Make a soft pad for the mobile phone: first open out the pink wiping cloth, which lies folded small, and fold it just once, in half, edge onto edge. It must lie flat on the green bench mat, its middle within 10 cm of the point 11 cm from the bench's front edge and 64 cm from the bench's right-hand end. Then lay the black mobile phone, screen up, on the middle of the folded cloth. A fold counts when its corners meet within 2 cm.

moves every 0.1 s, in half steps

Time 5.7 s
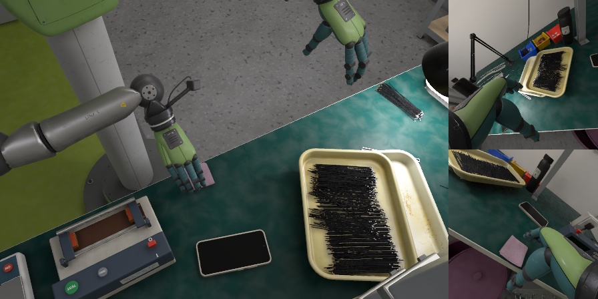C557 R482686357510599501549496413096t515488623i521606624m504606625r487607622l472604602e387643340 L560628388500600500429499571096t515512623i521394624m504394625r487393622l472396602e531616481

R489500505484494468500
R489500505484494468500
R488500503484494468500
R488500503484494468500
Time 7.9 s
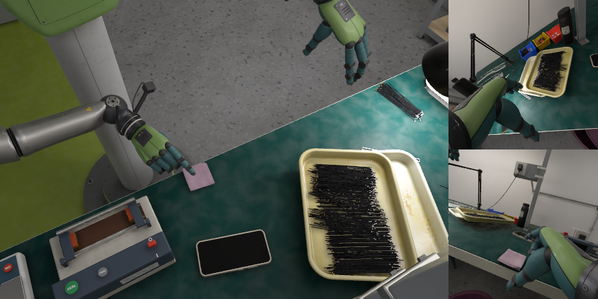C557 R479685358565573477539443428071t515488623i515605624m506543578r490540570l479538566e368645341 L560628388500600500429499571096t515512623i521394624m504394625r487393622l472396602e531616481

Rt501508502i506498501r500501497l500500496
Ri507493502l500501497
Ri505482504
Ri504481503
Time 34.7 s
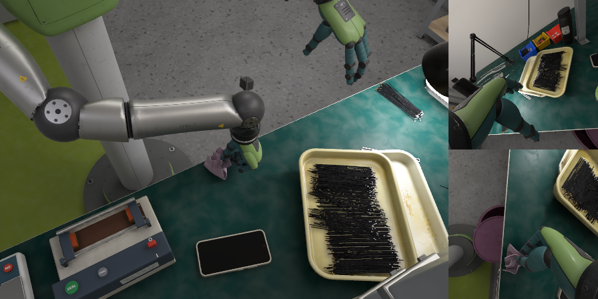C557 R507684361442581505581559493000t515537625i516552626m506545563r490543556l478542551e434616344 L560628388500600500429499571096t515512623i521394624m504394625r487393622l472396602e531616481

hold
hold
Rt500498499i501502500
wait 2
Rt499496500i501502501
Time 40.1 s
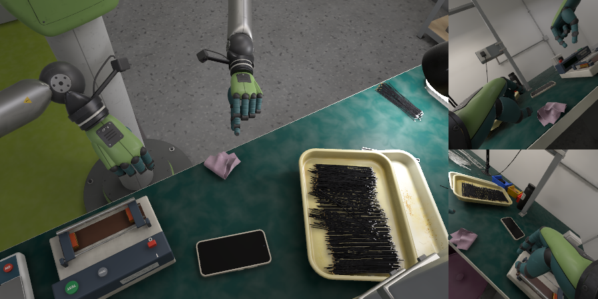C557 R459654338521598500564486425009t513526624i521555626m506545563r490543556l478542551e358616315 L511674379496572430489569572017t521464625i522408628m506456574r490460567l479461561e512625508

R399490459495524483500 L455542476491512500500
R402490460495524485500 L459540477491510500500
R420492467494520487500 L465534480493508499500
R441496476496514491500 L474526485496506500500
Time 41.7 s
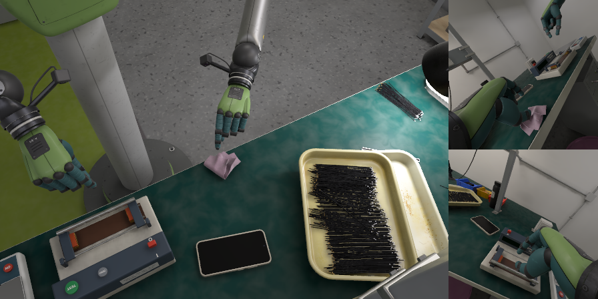C557 R435651328533594489545474415009t513526624i521555626m506545563r490543556l478542551e329604321 L502676373483583447519556581017t515469625i515418626m506456574r490460567l478461560e531612491

L511482495511528484500i500511500e553422446
L511488495507530482500i500512500
L510490493505532481500i500513500
L512492493504532479500t500498499i500503499r500500499
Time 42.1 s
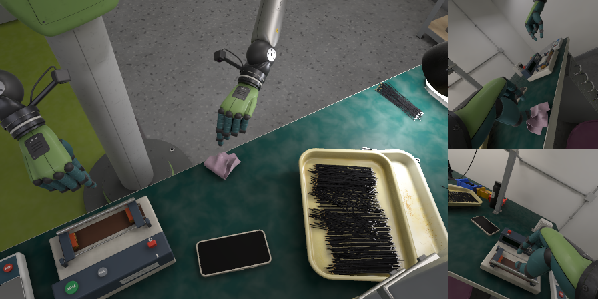C557 R435651328533594489545474415009t513526624i521555626m506545563r490543556l478542551e329604321 L505674372484587454545548576009t515469625i515433626m506456574r490460567l478461560e541597479

L512494493504534479500t501494498i501505498m500500498r500500498l501500498
L513494494505532481500t500501500i500502500m499500500r500500499l501500500
L513494494505532481500t500498500i500506500m500500499l500500499
L513494494504532479500t500495499i500509499m500500497r500500498l500500498
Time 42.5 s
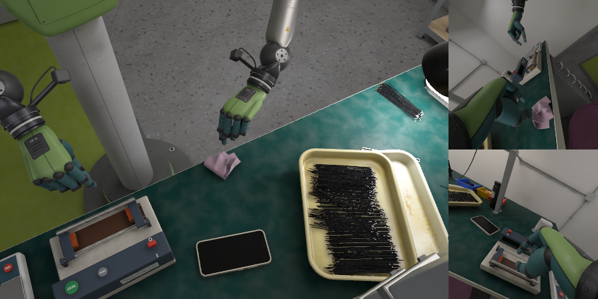C557 R435651328533594489545474415009t513526624i521555626m506545563r490543556l478542551e329604321 L508673371487591460568537563005t515466624i516437625m506456573r490460565l479461559e545584467

L512494493504532479500t501492498i501509498r500500497
L511496491503534481500t499505501i499498501m500500502r500500501l500500501
L509500490501532482500t499508502m500500502
L507502490497532484500i499495501m500500502e498494470
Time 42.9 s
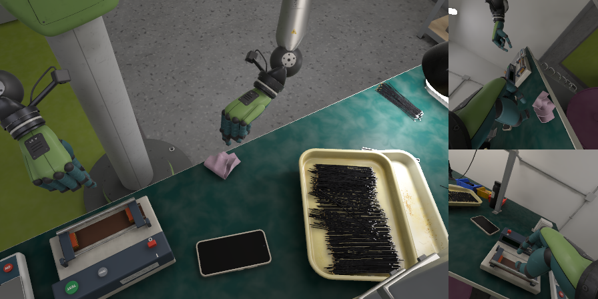C557 R435651328533594489545474415009t513526624i521555626m506545563r490543556l478542551e329604321 L511672369492592463586526544006t515468624i515437626m506457573r490460565l478461559e545576456

L508502492493534490500m500500502e498514486
L508504494492536492500t500501500e497518484
L506506493490536491500m500500501e496514476
L505506491488536492500
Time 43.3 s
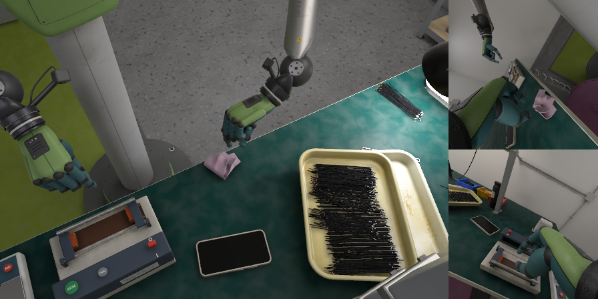C557 R435651328533594489545474415009t513526624i521555626m506545563r490543556l478542551e329604321 L512673367487590459596522518008t515470625i515437625m506457575r490460566l478461559e545579452

L505506491489536494500
L505508491490534493500
L504508489490534491500
L502508490488536492500
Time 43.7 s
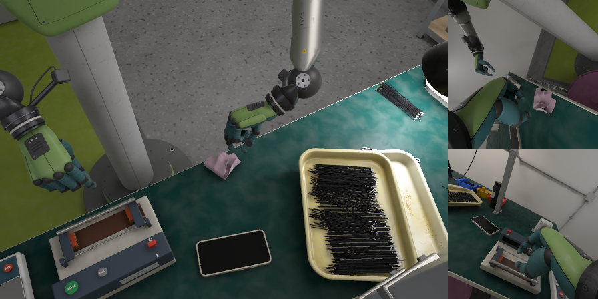C557 R435651328533594489545474415009t513526624i521555626m506545563r490543556l478542551e329604321 L513674365482588456598517494008t515470625i515437625m506457575r490460566l478461559e543581445

L503508492489536494500
L506514493489534494500
L506522493489536496500
L502528495490532498500
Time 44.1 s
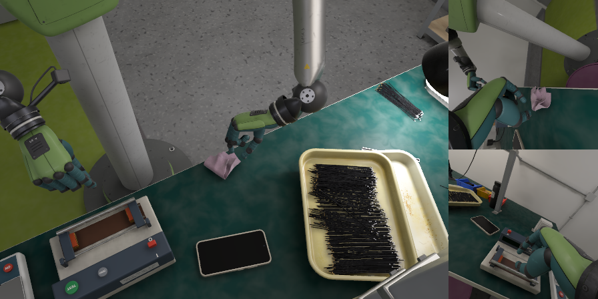C557 R435651328533594489545474415009t513526624i521555626m506545563r490543556l478542551e329604321 L513678364471585455592512463008t515470625i515437625m506457575r490460566l478461559e541585438

L503526497493524499500
L502518499496516500500
hold
L500502500
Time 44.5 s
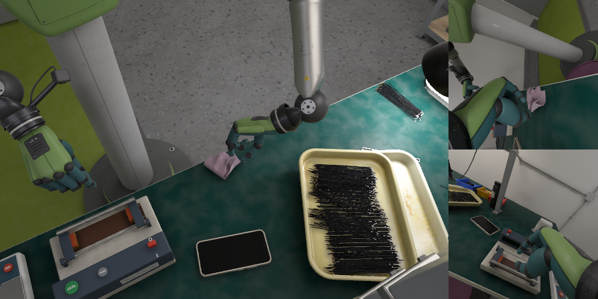C557 R435651328533594489545474415009t513526624i521555626m506545563r490543556l478542551e329604321 L513681364467583456588510454008t515470625i515437625m506457575r490460566l478461559e539589433

hold
hold
L503502501
L506506504
L507512506
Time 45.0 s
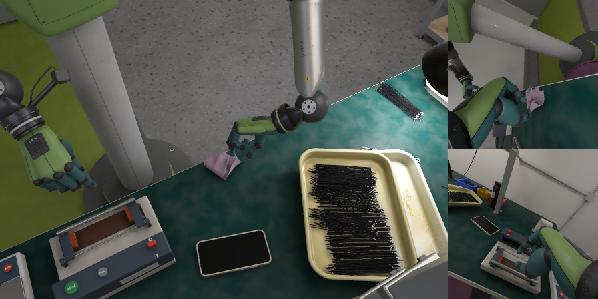C557 R435651328533594489545474415009t513526624i521555626m506545563r490543556l478542551e329604321 L514682364467583456588510454008t515470625i515437625m506457575r490460566l478461559e539590434

L507518506
L503522503
L501522502
L500520500500498500500
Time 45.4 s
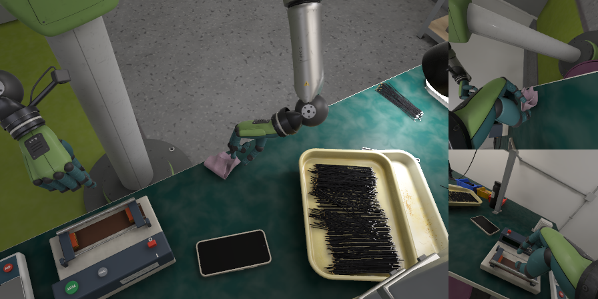C557 R435651328533594489545474415009t513526624i521555626m506545563r490543556l478542551e329604321 L515686365467583456588510454008t515470625i515437625m506457575r490460566l478461559e538593433

L502516499
L500512500
hold
hold
Lt500499500
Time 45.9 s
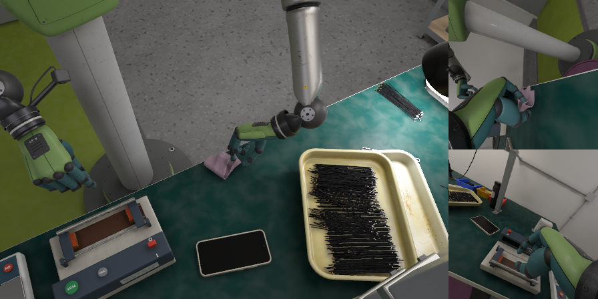C557 R435651328533594489545474415009t513526624i521555626m506545563r490543556l478542551e329604321 L515689365467583455589510455008t515470625i515437625m506457575r490460566l478461559e537595433

L498500501t500494500i500504500
L496502500
Lt500494500i500504500
L498502501t500495500i500505500
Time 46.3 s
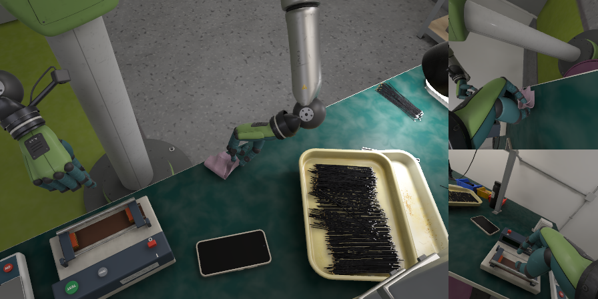C557 R435651328533594489545474415009t513526624i521555626m506545563r490543556l478542551e329604321 L514689365468583455589510455000t515463625i516441625m506457575r490460566l478461559e537595433

Lt500495500
Lt500495500i501505500
Lt500494500i501505500
Lt500494500i501506500
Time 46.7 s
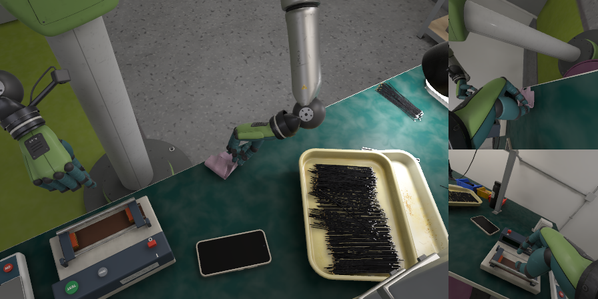C557 R435651328533594489545474415009t513526624i521555626m506545563r490543556l478542551e329604321 L514689365467583455589510455000t515460626i516444627m506457575r490460566l478461559e537595433

Lt500493499i501507499
Li501509498
Lt500490497i501510497m500500499
Lt501486495i502514495m500500497r500499498l501500498
Lt502484495i503515495r500500497
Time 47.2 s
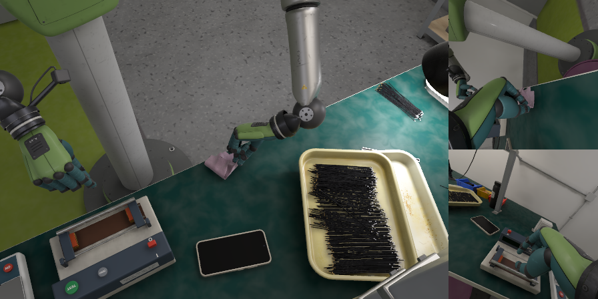C557 R435651328533594489545474415009t513526624i521555626m506545563r490543556l478542551e329604321 L514689365467583455589510455000t515459626i516446626m506457573r490460565l479461559e537595433

Lm500500497r500500497l501499497
Lt501484495m500500497r500500497
Lm500500497r500500497l500500498
Lm500500497r500500497l500500498
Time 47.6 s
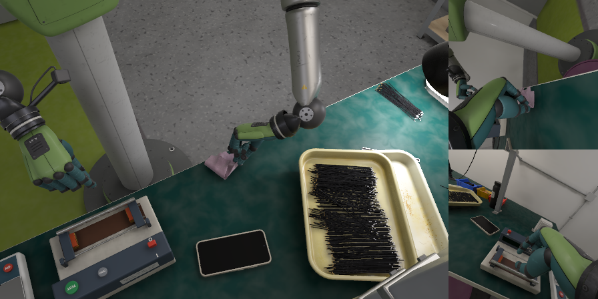C557 R435651328533594489545474415009t513526624i521555626m506545563r490543556l478542551e329604321 L514689365467583455589510455000t516459626i518446626m506456569r490460561l479460555e537595433

Lm500500497r500500497l500500498
Lm500500497l500499498
Lm500500497r500499497l500499498
Lm500500497l500499498
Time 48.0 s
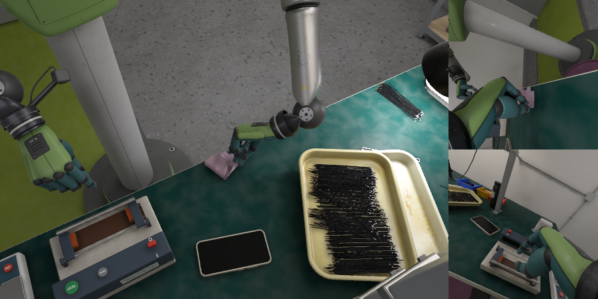C557 R435651328533594489545474415009t513526624i521555626m506545563r490543556l478542551e329604321 L514689365467583455589510455000t516459626i518446626m506456565r490459558l479459552e537595433

Lm500499498
Lm500499498r499499499l500499499
Lm500499499
Lr499498499
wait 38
L499490498505500496500
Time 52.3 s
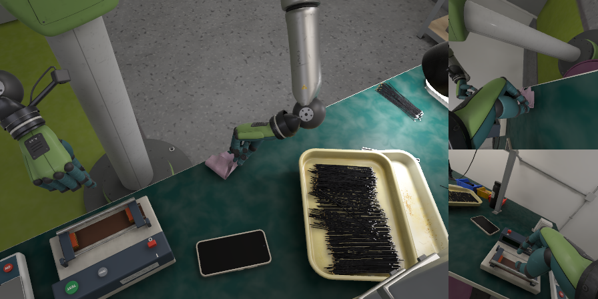C557 R435651328533594489545474415009t513526624i521555626m506545563r490543556l478542551e329604321 L514689365467583455589510455000t514459626i518446626m506455563r490457556l478458551e537595433

L500480496510496493500
L499470494516492491500
L499466494519488489500e508462499
L498464495524484490500e505464498
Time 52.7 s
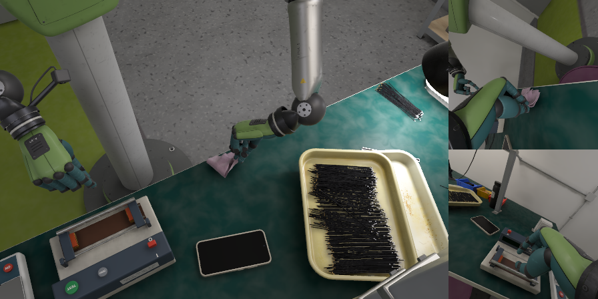C557 R435651328533594489545474415009t513526624i521555626m506545563r490543556l478542551e329604321 L514683364475590463591509461000t514459626i518446626m506455563r490457556l478458551e538588432

L499466494526478489500e505468498
L499470494526476489500e503470497
L498472495526476491500e500470491
L497470493526476491500e500472489
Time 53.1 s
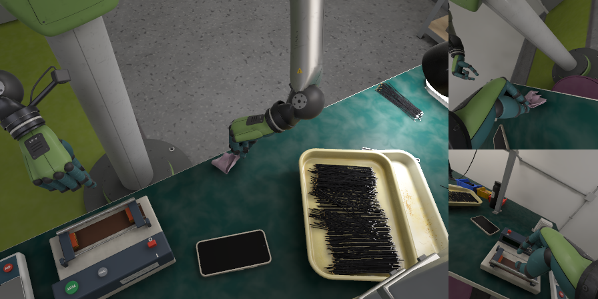C557 R435651328533594489545474415009t513526624i521555626m506545563r490543556l478542551e329604321 L515677363488597478597507478000t514459626i518446626m506455563r490457556l478458551e539581431

L499470492526476491500e498476490
L499472494525476493500e498478490
L498474495523474498500
L498476496522474501500
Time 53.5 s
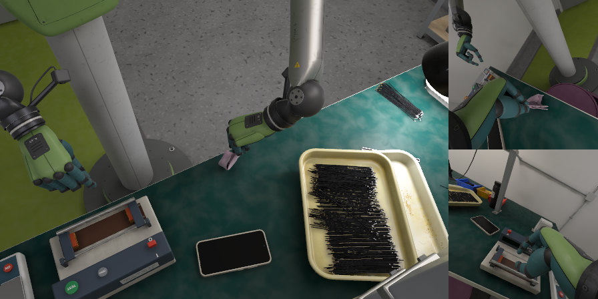C557 R435651328533594489545474415009t513526624i521555626m506545563r490543556l478542551e329604321 L514671362495600495600505498000t514459626i518447626m506455563r490457556l478458551e538576428

L500476496523472503500e498490496
L500476496523470503500e501498502
L501478497521470504500e501496502
L501478497521472504500e499490498
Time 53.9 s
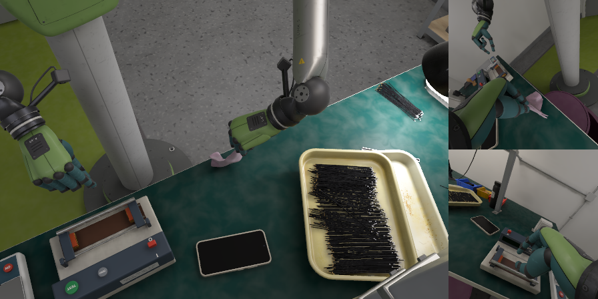C557 R435651328533594489545474415009t513526624i521555626m506545563r490543556l478542551e329604321 L514666362492599511598505521000t514459626i518447626m506455563r490457556l478458551e538575428

L500476496521472504500
L500478496523472503500
L501478497522472501500e500492500
L499482498518476501500e503500507
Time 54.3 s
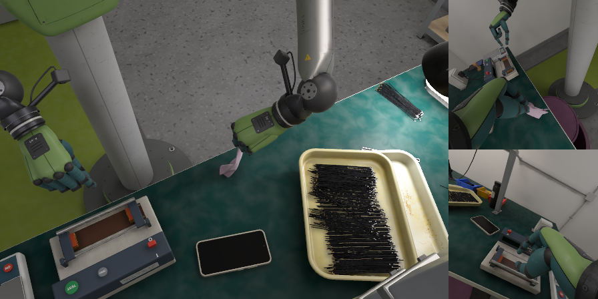C557 R435651328533594489545474415009t513526624i521555626m506545563r490543556l478542551e329604321 L514661362487596525591502542000t514459626i518447626m506455563r490457556l478458551e538572427

L500486500512482503500e503502507
L502492499507490501500
hold
L500500500500500500500
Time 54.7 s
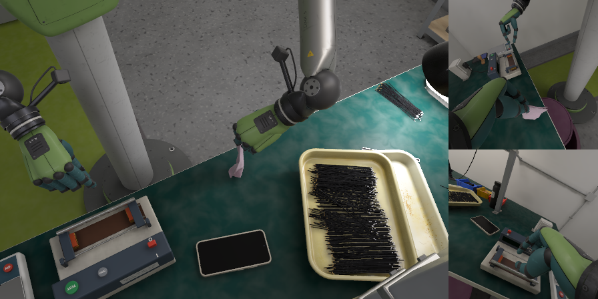C557 R435651328533594489545474415009t513526624i521555626m506545563r490543556l478542551e329604321 L514659362483594530587499549000t514459626i518447626m506455563r490457556l478458551e538572428

hold
hold
hold
hold
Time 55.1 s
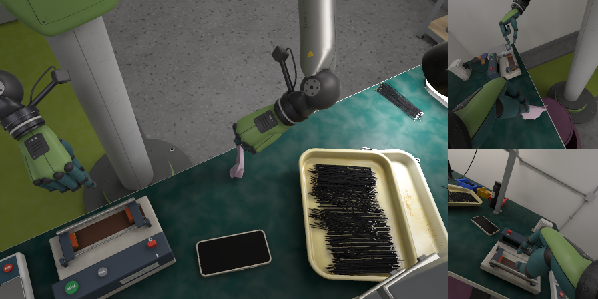C557 R435651328533594489545474415009t513526624i521555626m506545563r490543556l478542551e329604321 L514659362483594530587500549000t514459626i518447626m506455563r490457556l478458551e538572428

hold
hold
hold
L498498505500492500500
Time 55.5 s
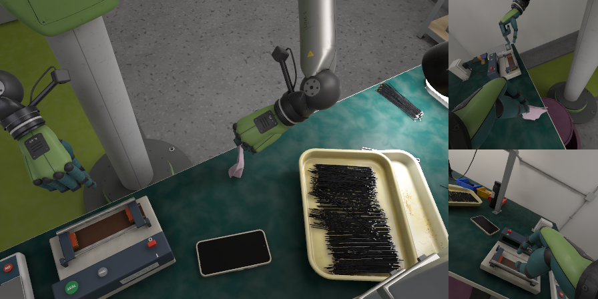C557 R435651328533594489545474415009t513526624i521555626m506545563r490543556l478542551e329604321 L514659362483594530587500549000t514459626i518447626m506455563r490457556l478458551e538572428

L496492511500484500500
L496488515500474500500
L495486518498468501500
L495488519499466503500
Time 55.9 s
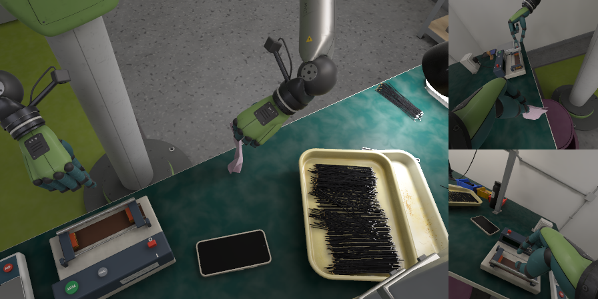C557 R435651328533594489545474415009t513526624i521555626m506545563r490543556l478542551e329604321 L513657364479594527579500561000t514459626i518447626m506455563r490457556l478458551e541569436

L496492521501464502500e515490559
L494496520500464500500e514498562
L494498520498466501500
L494500520498466501500
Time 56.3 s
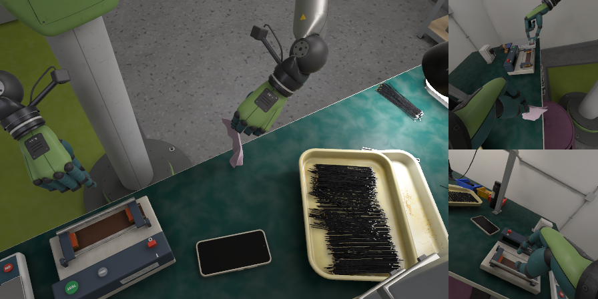C557 R435651328533594489545474415009t513526624i521555626m506545563r490543556l478542551e329604321 L512655369471594519557501582000t514460626i518447626m506455563r490457556l478458551e544567449

L494502520500466500500e506490548
L494502520500466500500e503494547
L493500518500466500500e503488540
L494502516500472500500
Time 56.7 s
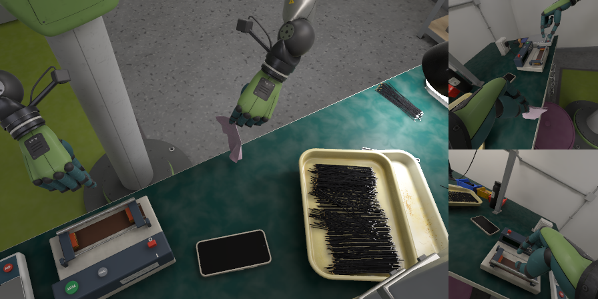C557 R435651328533594489545474415009t513526624i521555626m506545563r490543556l478542551e329604321 L510656373468594511535501594000t514460626i518447626m506455563r490457556l478458551e545565459

L497502512500480500500
L499500507500488500500
hold
hold
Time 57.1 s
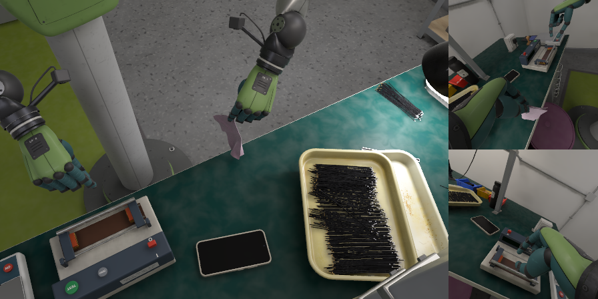C557 R435651328533594489545474415009t513526624i521555626m506545563r490543556l478542551e329604321 L509656375466594508525501597000t514460626i518447626m506455563r490457556l478458551e545562461

hold
hold
hold
hold
hold
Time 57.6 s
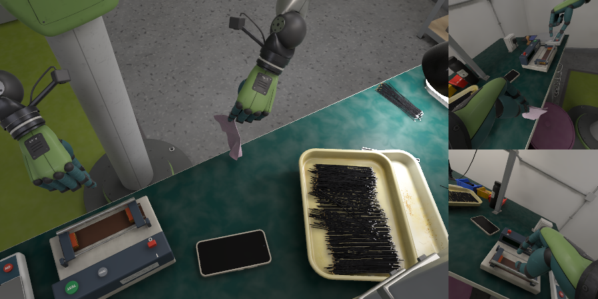C557 R435651328533594489545474415009t513526624i521555626m506545563r490543556l478542551e329604321 L510656375466594508525501597000t514460626i518447626m506455563r490457556l478458551e545562461

hold
Le501514508
Le503532521
Le502540525
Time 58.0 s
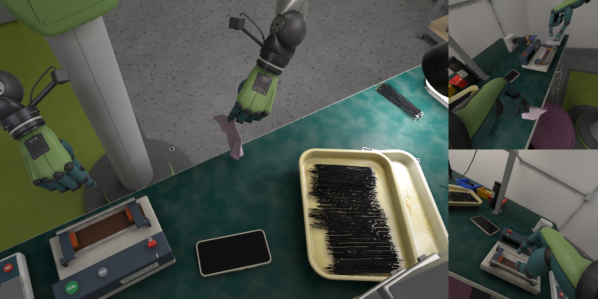C557 R435651328533594489545474415009t513526624i521555626m506545563r490543556l478542551e329604321 L509656375467594508525501597000t514460626i518447626m506455563r490457556l478458551e545566463

Le502542525
Le500544524
Le498546525
Le497546523
